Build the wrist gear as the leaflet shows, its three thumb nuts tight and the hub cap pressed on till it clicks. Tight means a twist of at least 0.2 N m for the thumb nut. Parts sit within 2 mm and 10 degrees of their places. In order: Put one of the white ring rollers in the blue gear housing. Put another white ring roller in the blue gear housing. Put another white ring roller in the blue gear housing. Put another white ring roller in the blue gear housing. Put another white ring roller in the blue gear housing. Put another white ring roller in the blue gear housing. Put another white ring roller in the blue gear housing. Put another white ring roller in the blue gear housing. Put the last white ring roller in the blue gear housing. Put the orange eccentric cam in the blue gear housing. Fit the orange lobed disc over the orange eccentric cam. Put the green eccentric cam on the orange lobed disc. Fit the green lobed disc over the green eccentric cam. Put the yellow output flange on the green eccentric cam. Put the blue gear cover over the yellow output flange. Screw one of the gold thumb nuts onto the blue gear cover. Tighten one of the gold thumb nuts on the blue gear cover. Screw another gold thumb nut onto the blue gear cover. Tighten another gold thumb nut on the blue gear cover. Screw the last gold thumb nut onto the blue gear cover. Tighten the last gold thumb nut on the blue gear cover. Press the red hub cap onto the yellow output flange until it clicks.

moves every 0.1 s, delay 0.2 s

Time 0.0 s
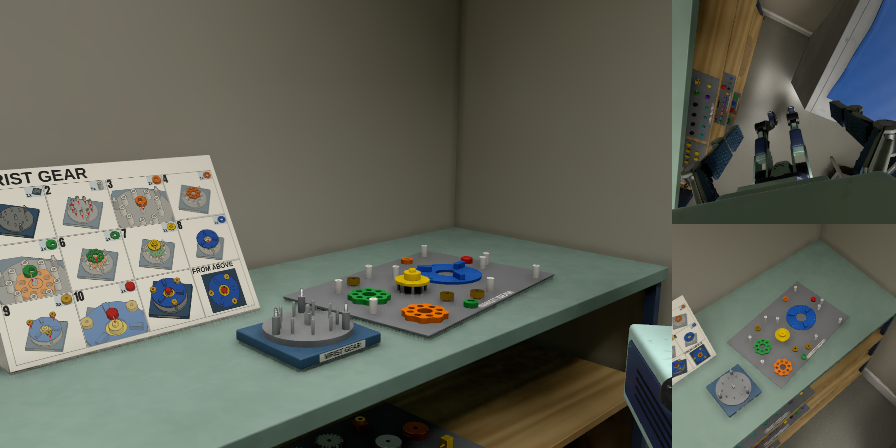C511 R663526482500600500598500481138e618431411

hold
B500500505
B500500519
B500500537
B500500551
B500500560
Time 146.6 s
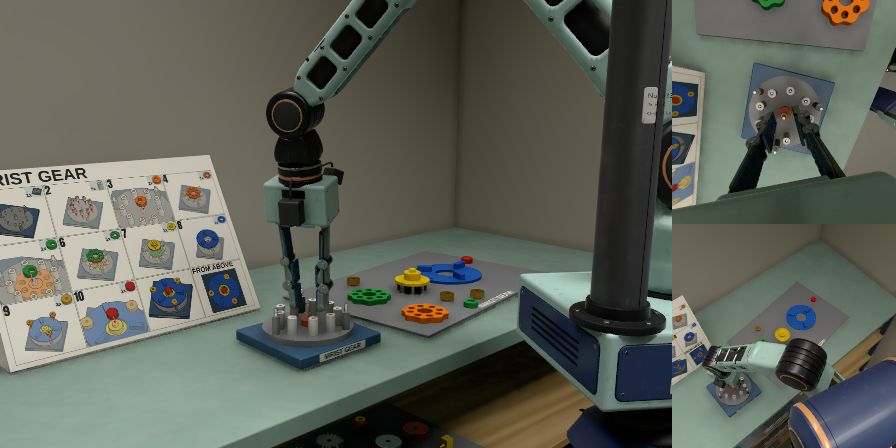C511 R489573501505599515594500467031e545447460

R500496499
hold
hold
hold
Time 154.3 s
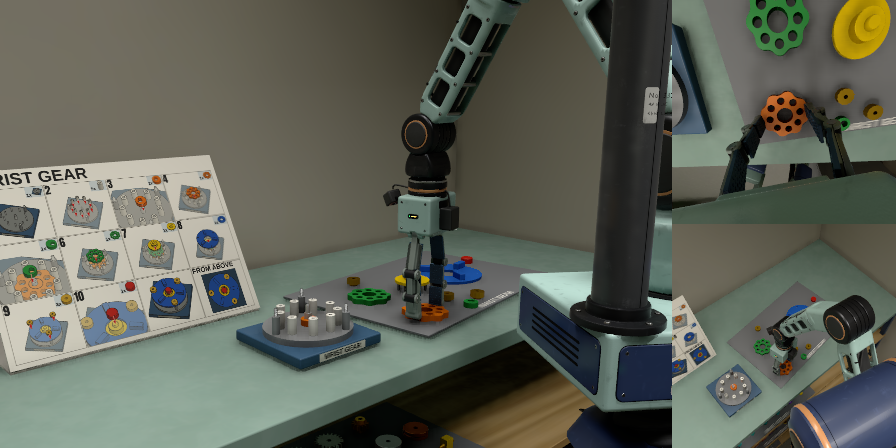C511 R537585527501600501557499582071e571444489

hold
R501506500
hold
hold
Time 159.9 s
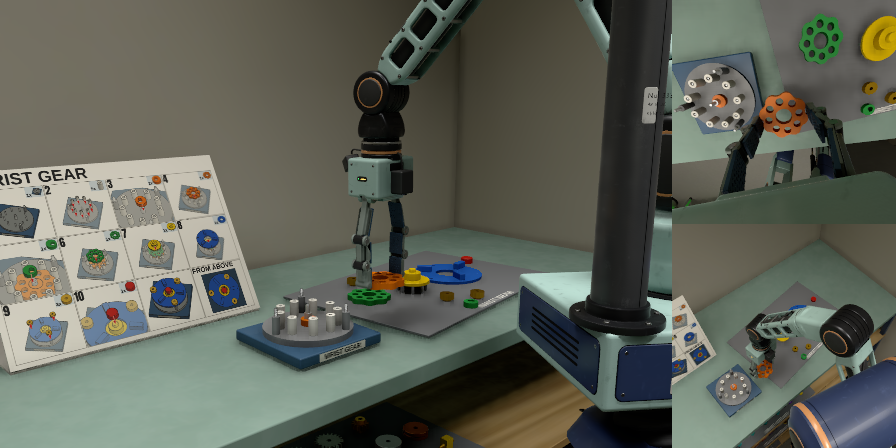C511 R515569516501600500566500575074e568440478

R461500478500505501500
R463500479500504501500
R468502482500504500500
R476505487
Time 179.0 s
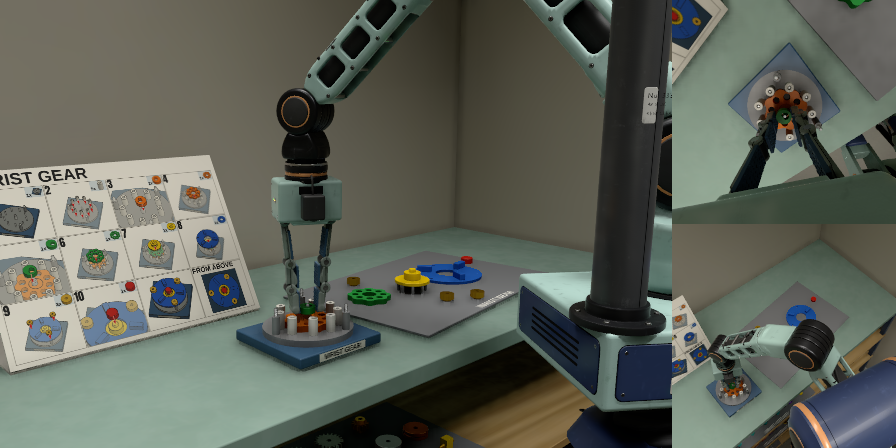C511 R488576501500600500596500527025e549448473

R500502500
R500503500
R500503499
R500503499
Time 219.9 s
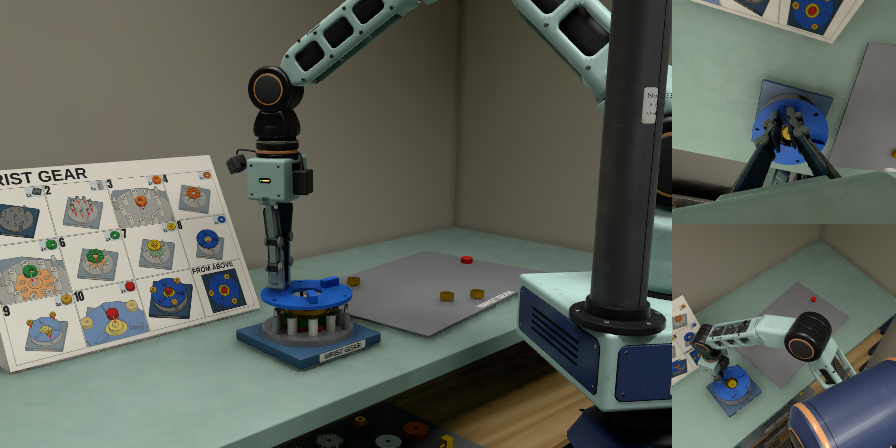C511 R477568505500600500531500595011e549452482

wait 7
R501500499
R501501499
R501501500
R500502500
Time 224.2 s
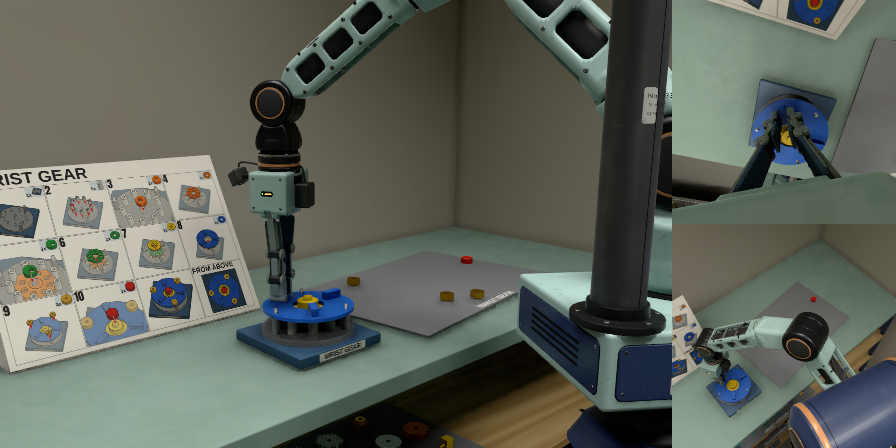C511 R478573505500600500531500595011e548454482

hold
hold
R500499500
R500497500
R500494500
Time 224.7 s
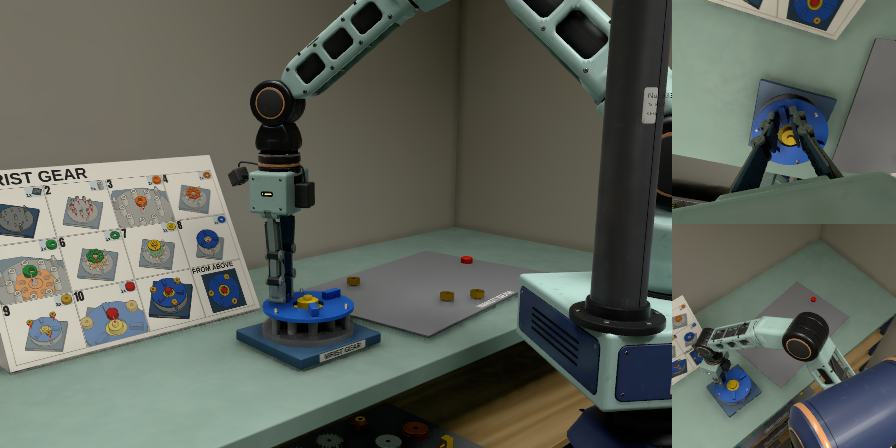C511 R478573505500600500531500595020e548454482

R499490500
R499488500
R500488500
R500489500
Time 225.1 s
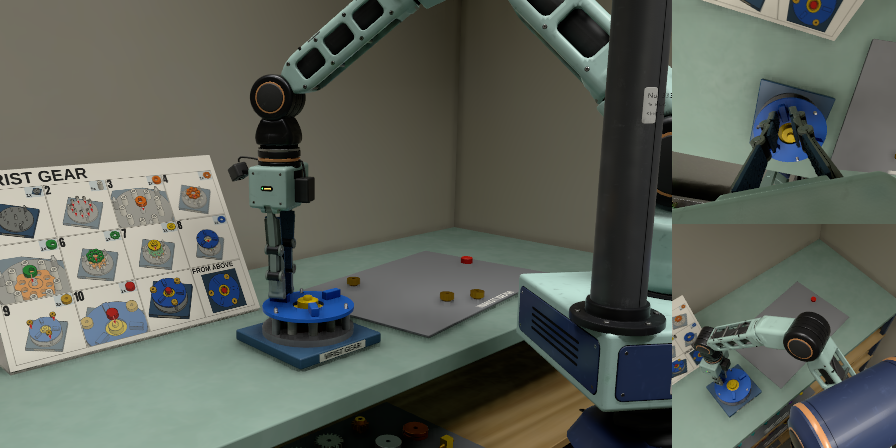C511 R478569505500600500531500595020e549452482

R500492500
R500496500
hold
hold
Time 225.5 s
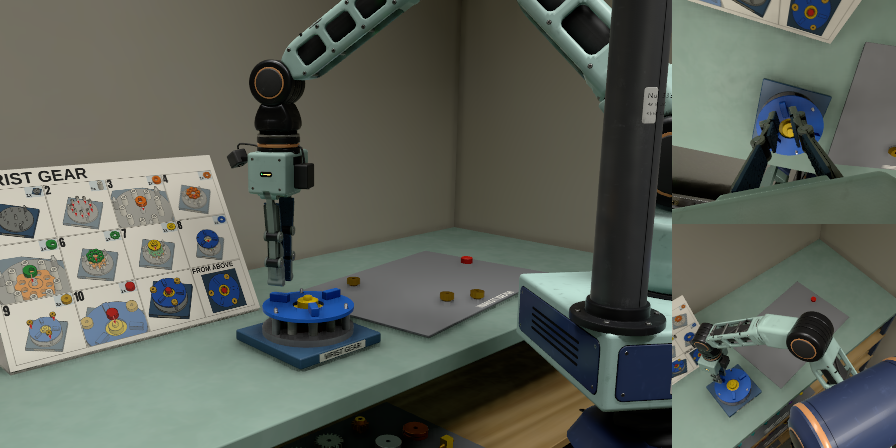C511 R478565505500600500531500595020e550451481

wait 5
R502500503500498500518
R504500508500496500500
R506501515500492500500
R508501520500489500500
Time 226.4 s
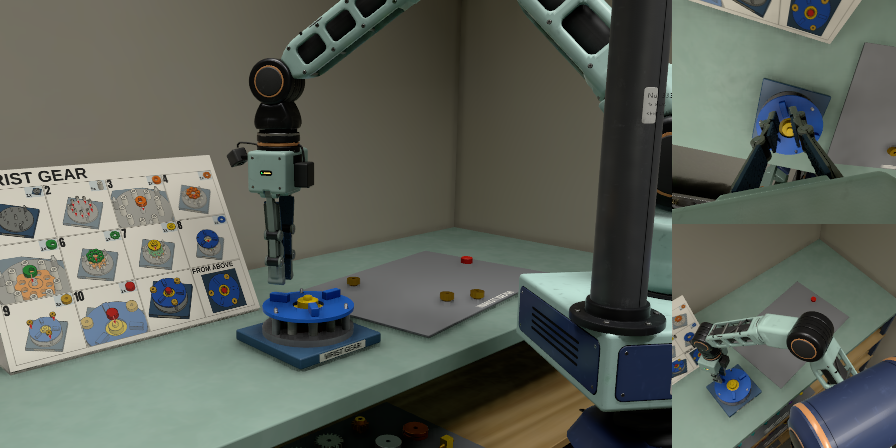C511 R478565505500600500530500595020e550451481

R510501524500487500500
R512501525500486500500
R512501526500486500500
R511500526500486500500
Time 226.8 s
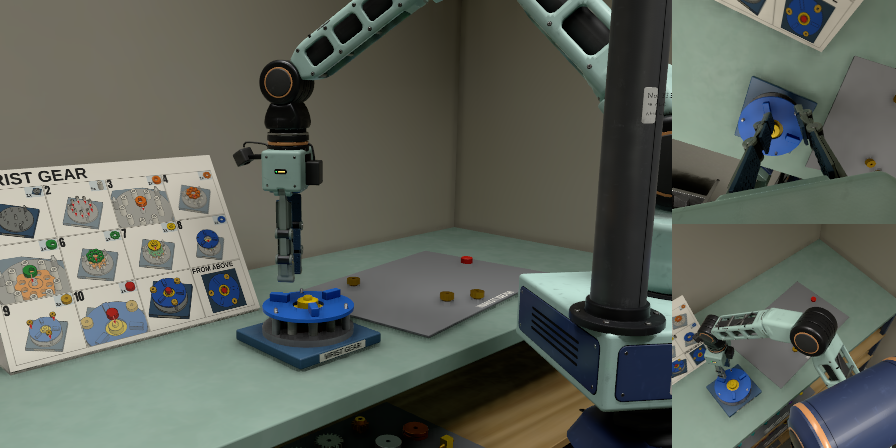C511 R482566513500600500515500599038e553452486

R511500525500486500500
R512500524500486500500
R512499525500486500500
R510499525500486500500
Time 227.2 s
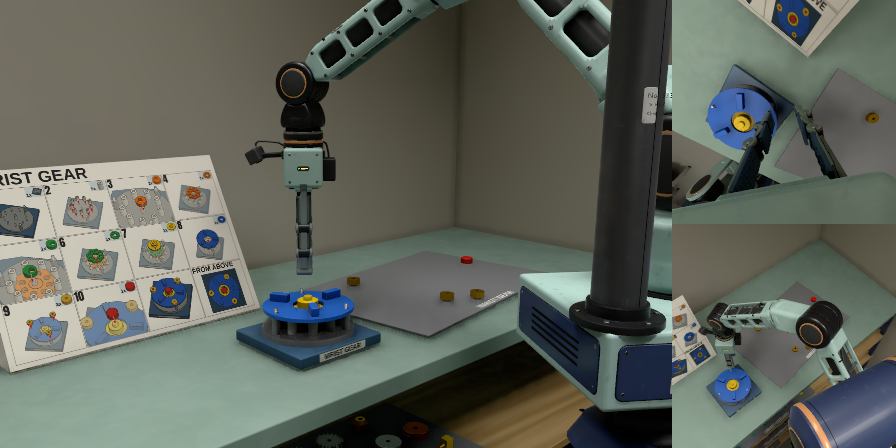C511 R487566525500600500493500600038e556454492

R509501526500486500500
R510502526500486500500
R511501526500486500500
R512500526500485500500
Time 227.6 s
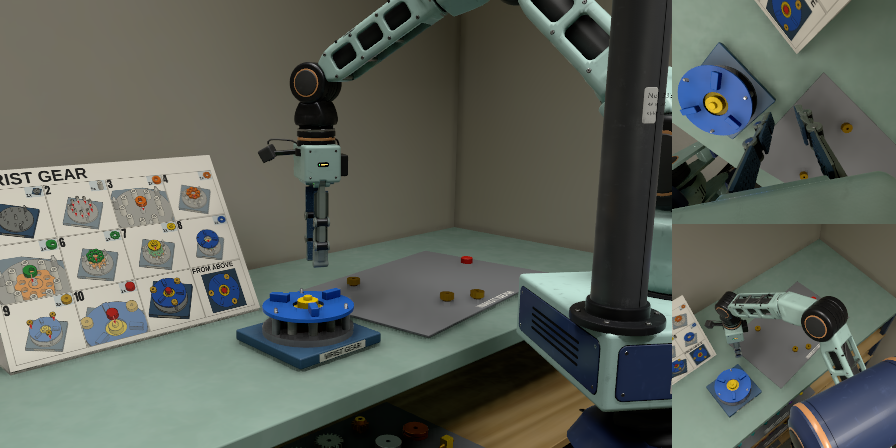C511 R492566537500600499469501595038e561457499

R512500526501486500500
R512502527501486500500
R511504527500486500500
R512508528500486500500
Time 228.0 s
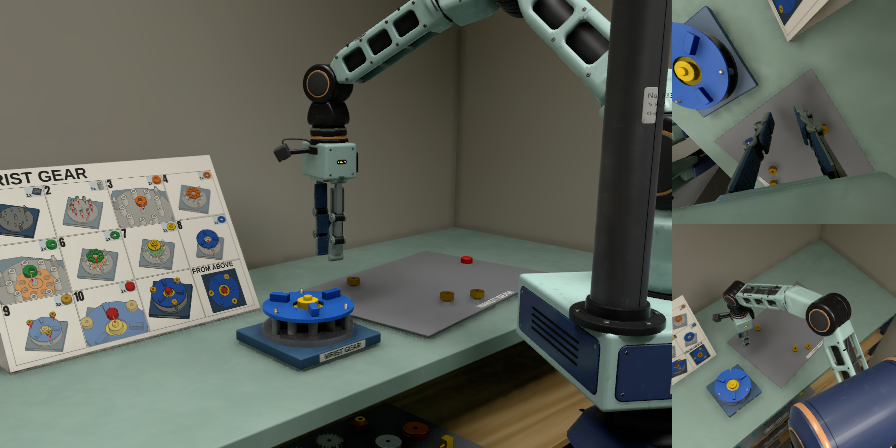C511 R497566547500600500451501587038e563459504

R513511530500486500500
R514513531500486500500
R515515532501487500500
R513514529501488501500
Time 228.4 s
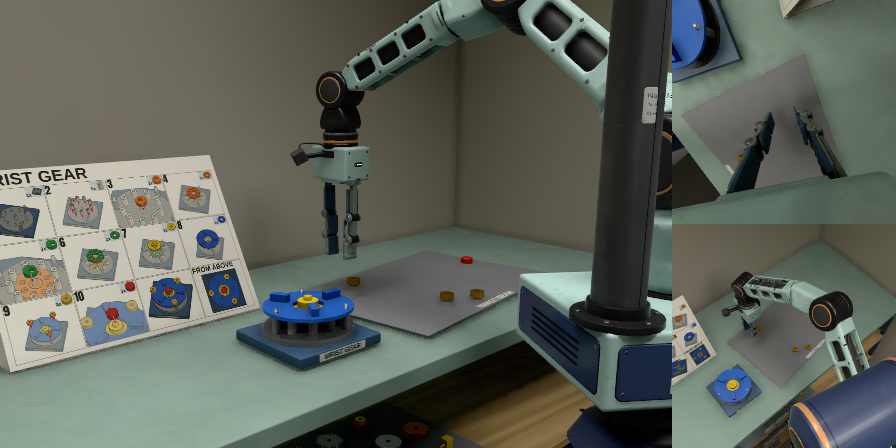C511 R502569560501600499433501574038e566466511

R510514523500490501500
R506515515500493500500
R502516507
R499515502
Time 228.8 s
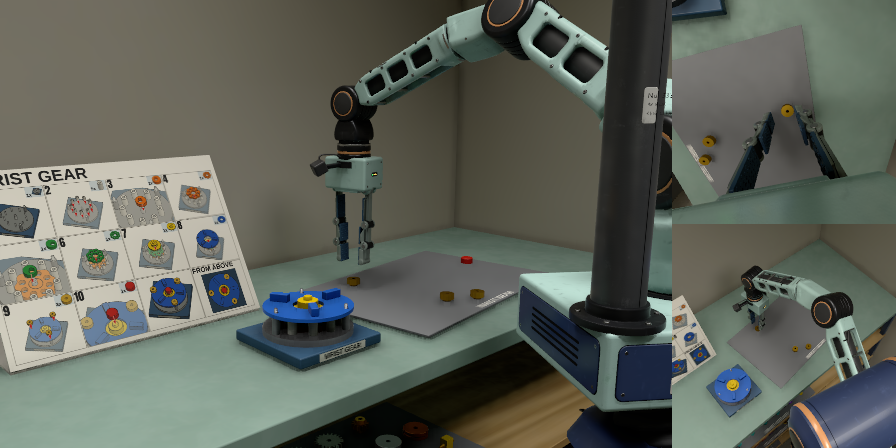C511 R508575572500600499421500561038e569474517

R498514499
R498512499
R499509499
R500507500
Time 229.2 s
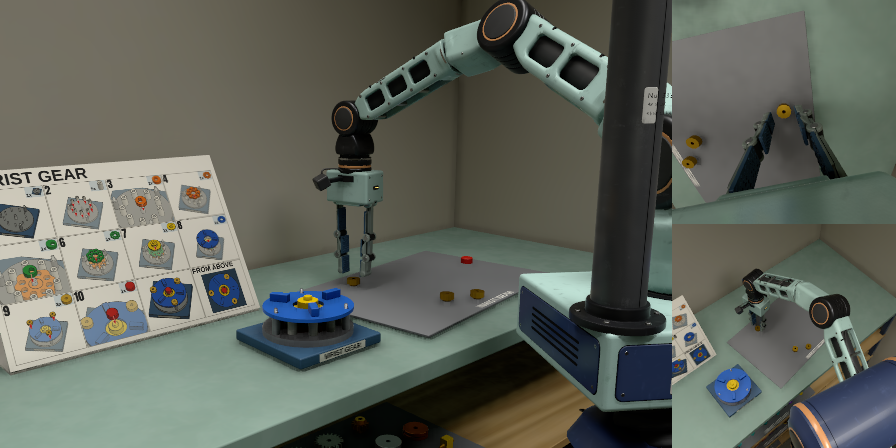C511 R508583574500600499419501558038e567479520

R500505500
R500503500
hold
hold
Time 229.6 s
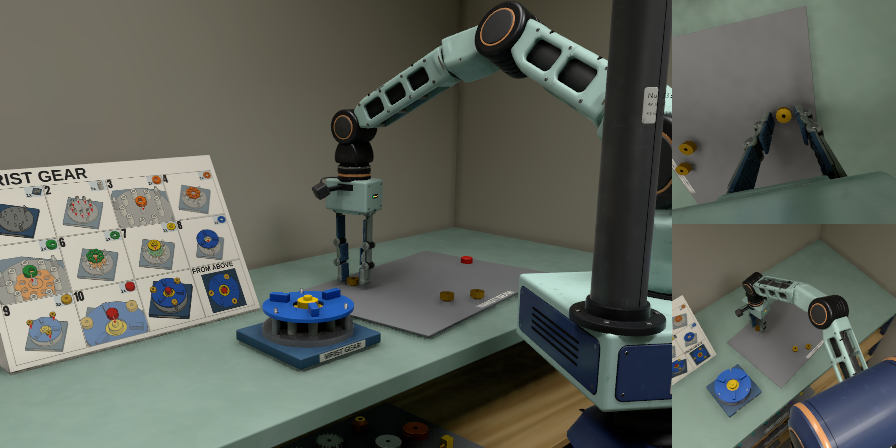C511 R508585574500600500419501559038e567480520

R500500500
hold
R500500500500500500483
hold
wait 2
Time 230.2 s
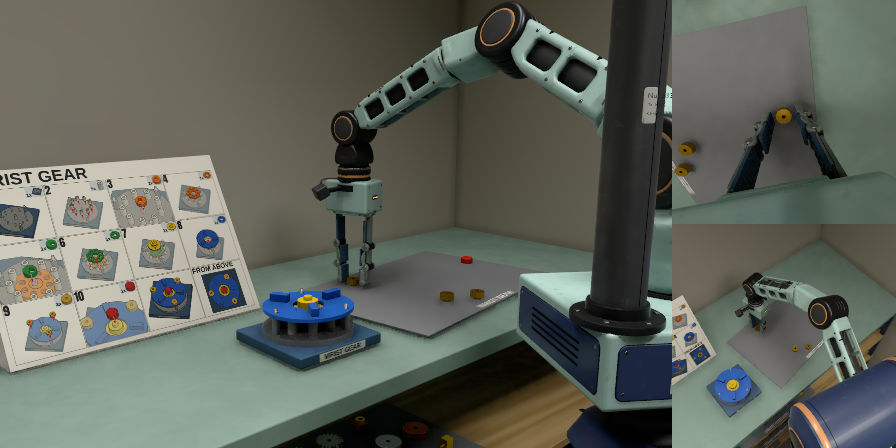C511 R508586574500600500419500559037e567480520

hold
hold
R500500500500500500496
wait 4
R500497500
R500493500
R500486499500499500500
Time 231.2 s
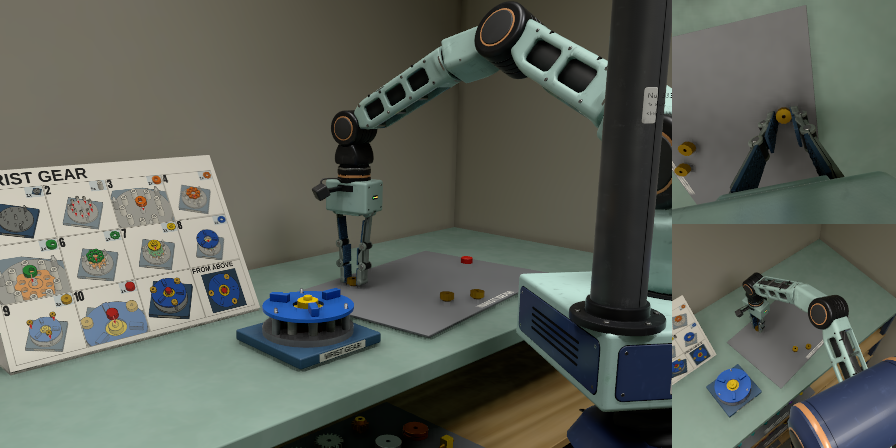C511 R508586574500600500419500559024e567480520

R500482498500498500500
R498480495500495500500
R496481492500492500500
R494482488500489500500
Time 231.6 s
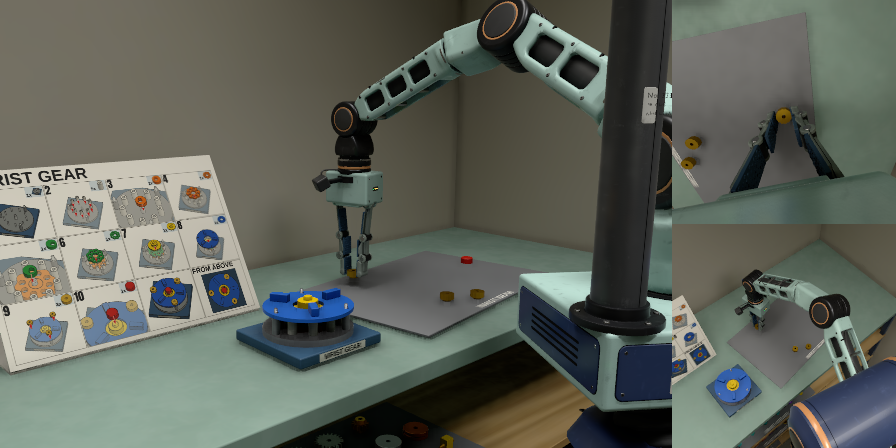C511 R508580574500600500418500557024e568477519

R494483484500487500500
R494484483500487500500
R494485483499487500500
R493488482499486500500
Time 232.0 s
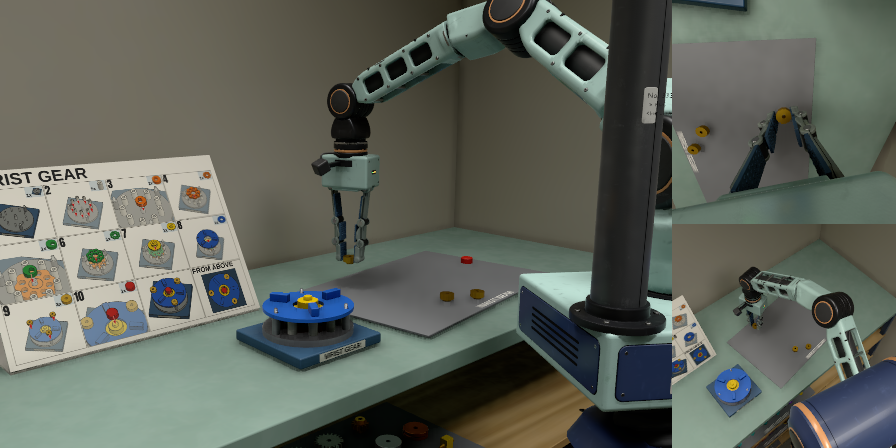C511 R506572568500600500410500544024e569471516

R493492481500485500500
R492496480500486500500
R491499479499486500500
R490500480499486500500
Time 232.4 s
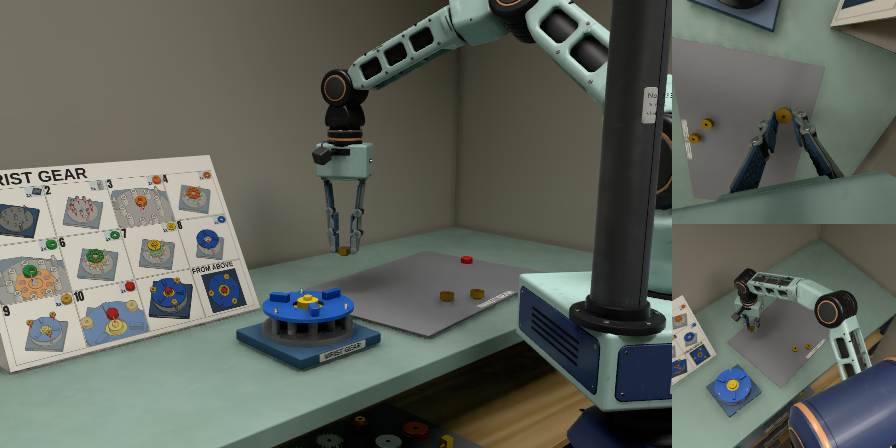C511 R503567560500600500403500523024e570466513

R491500480500486500500
R492500479500487500500
R492501477500486500500
R493500477500486500500
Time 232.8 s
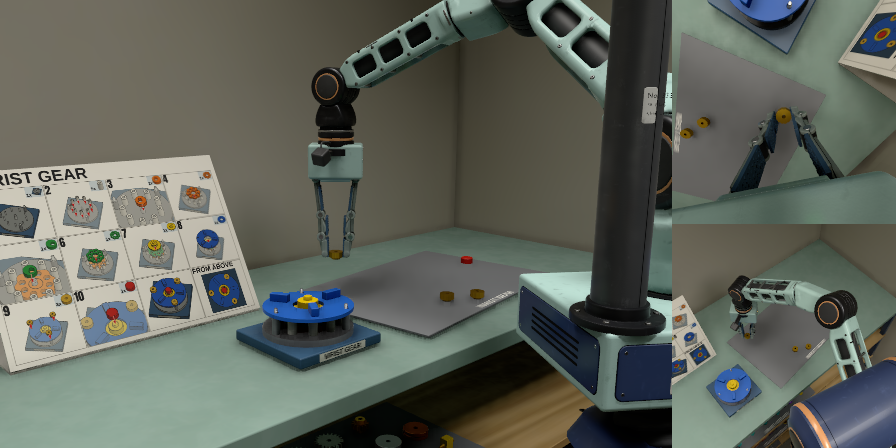C511 R499567551500600500400500502024e569464511

R493498478500486500500
R493498480499486500500
R492499480499486500500
R490500479499486500500
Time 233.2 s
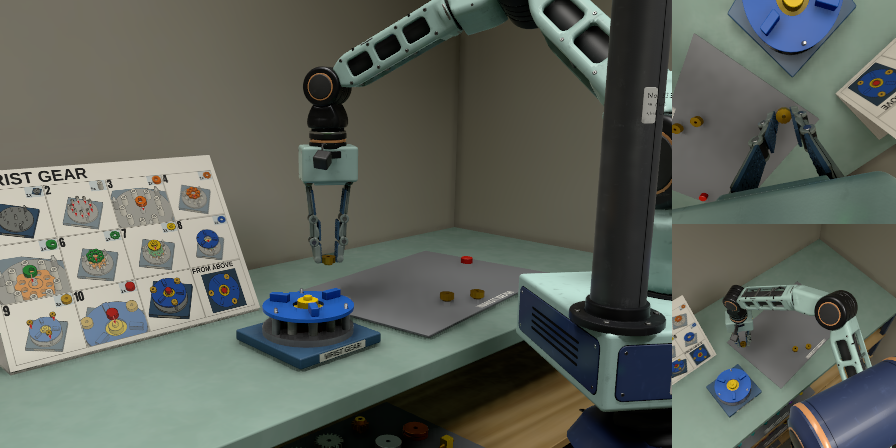C511 R495567541500600500402500481024e569462508

R490500477500486500500
R490500478500486500500
R492500479500487500500
R492500478500486500500
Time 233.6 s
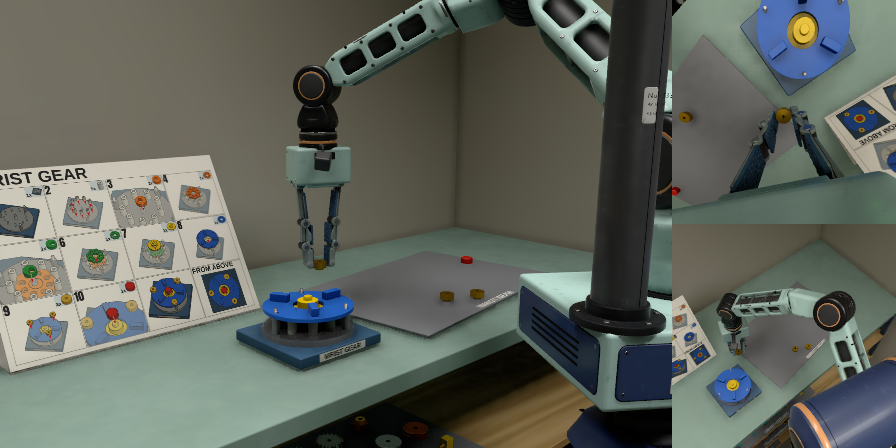C511 R491567532500600500408500460024e567461507

R491499478500486501500
R492500479500487500500
R493502482499488500500
R495504487499491500500
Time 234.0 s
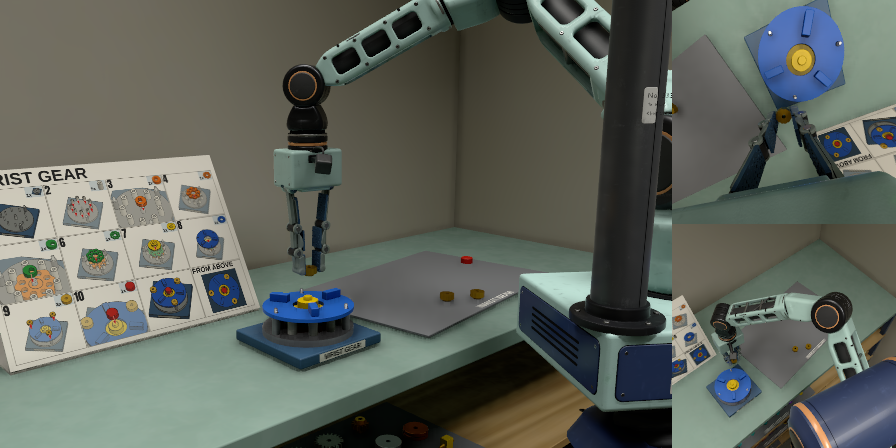C511 R487567521500600500420500439024e565460505

R497505492500494500500
R498504496
R499503498
hold
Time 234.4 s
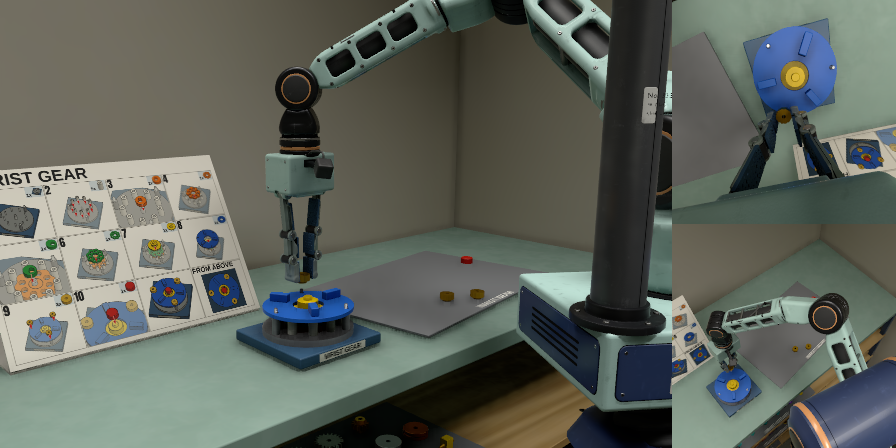C511 R485568516500600500428500430024e563461505

hold
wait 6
R500500501
R500501501
R500501501
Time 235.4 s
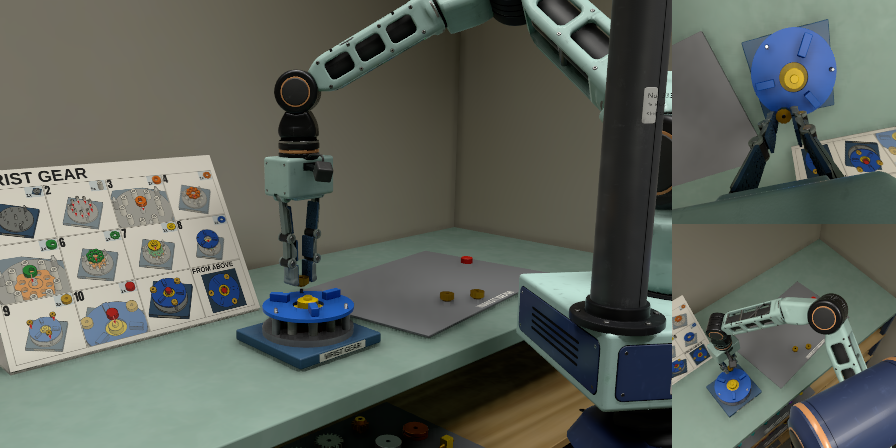C511 R485569516500600500428500430024e563461505

R500502501
R501502501
R501502500
R500502500
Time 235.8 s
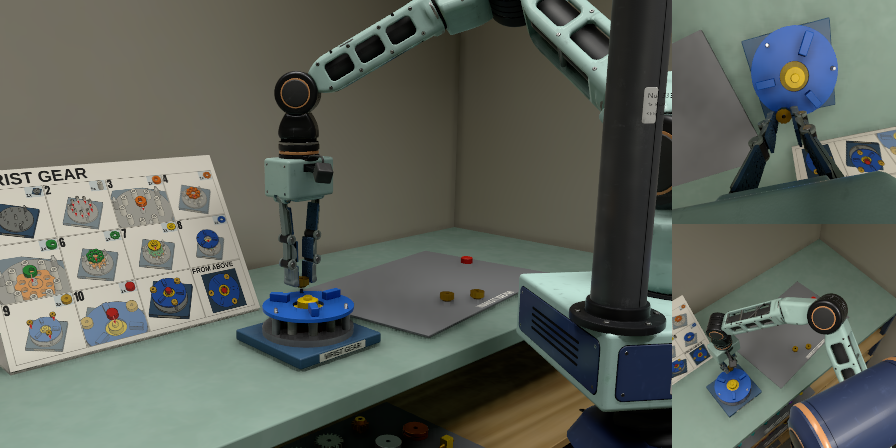C511 R485570516500600500428500430024e563461505

R500503500
hold
R500501501
R500500501500500500505
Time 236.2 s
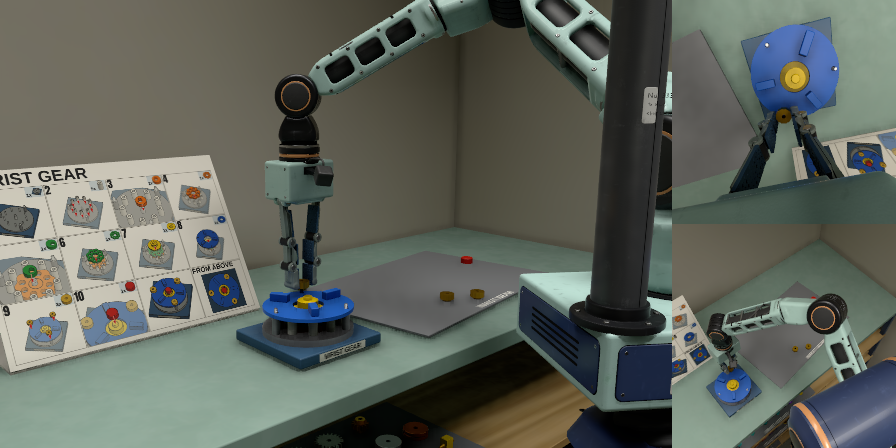C511 R485571516500600499428500430025e563462505

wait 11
R500501501
R499502501
R500503501
hold
R500504501
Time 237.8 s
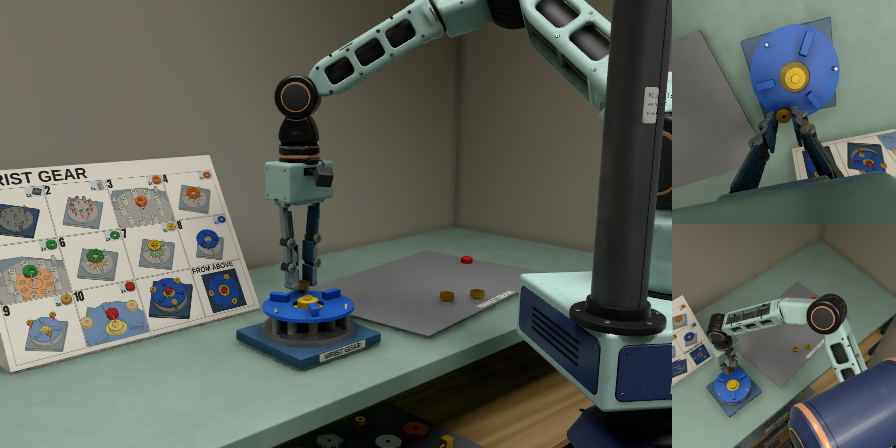C511 R485571516500600499428500430024e563462506

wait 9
R500504501501507500500
R500504501501516500500
R500504501500524500500
R501504501500531500500
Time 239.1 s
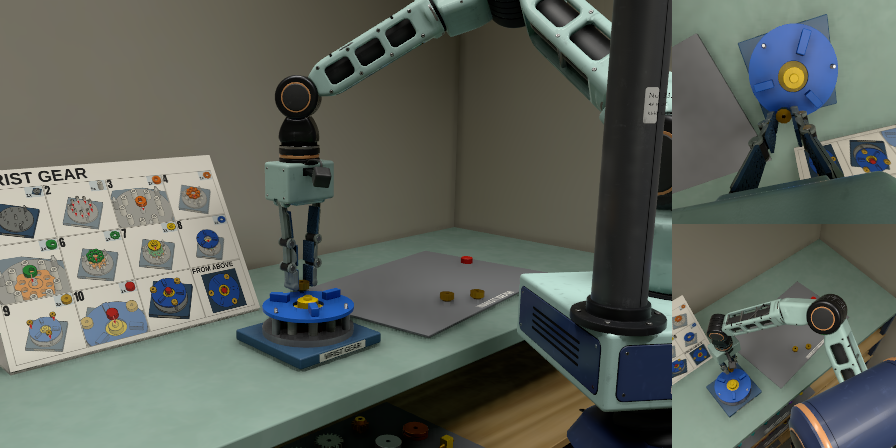C511 R485571516500600500423500436024e562462505

R501504502500534500500
R501504502500534500500
R501504502500534499500
R500504502501535499500
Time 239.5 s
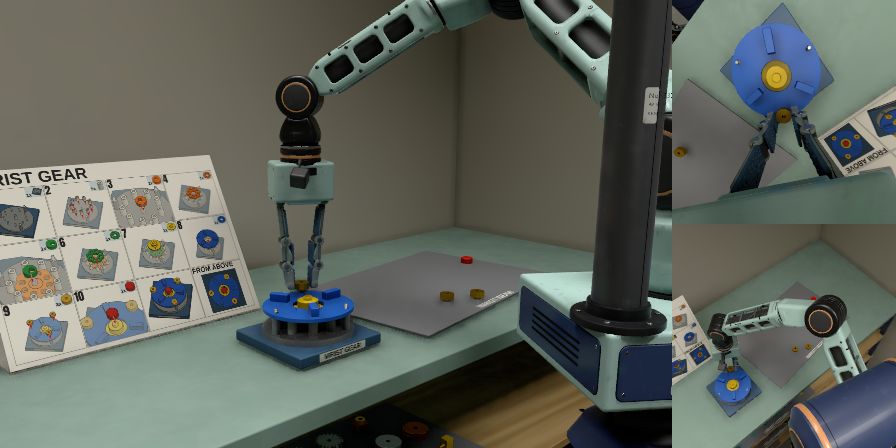C511 R485571517499600499401499483024e561459501

R501504502501535499500
R501504501500535500500
R500504501500535500500
R500504501501535499500
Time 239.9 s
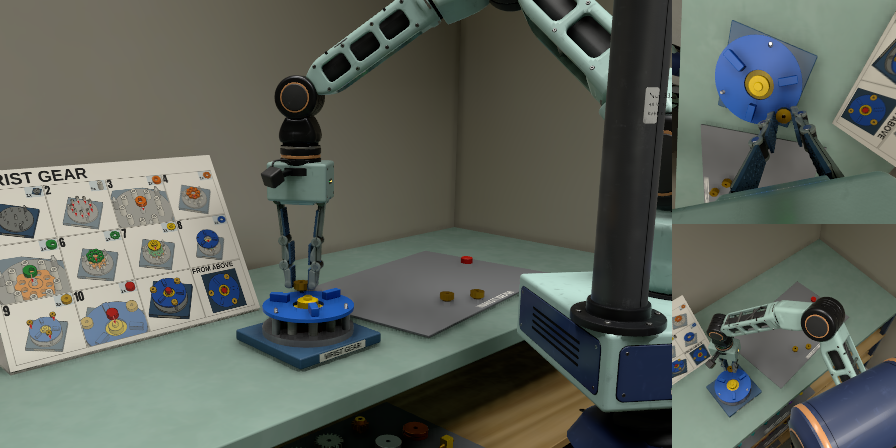C511 R485571517500600499404500528024e559457498

R500503501501534499500
R500503501500535500500
R500503501500535500500
R500504500500534499500
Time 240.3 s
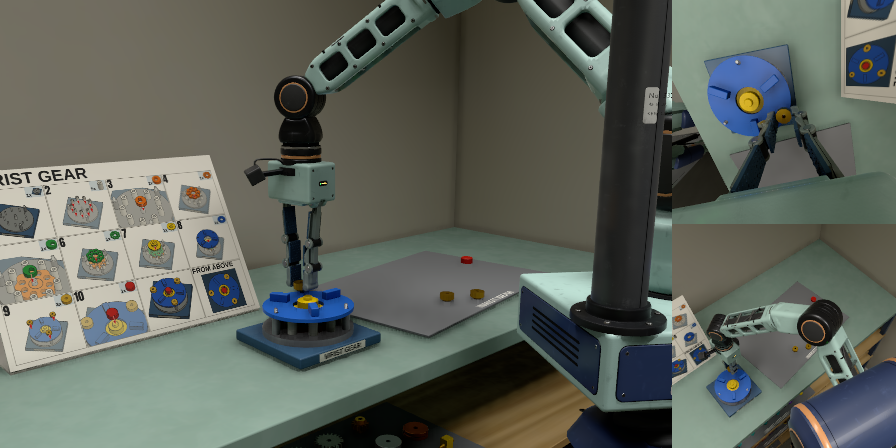C511 R485571516500600500431500573024e557455494

R500504500500535499500
R500504500500535500500
R501504501500534500500
R501504501500533499500
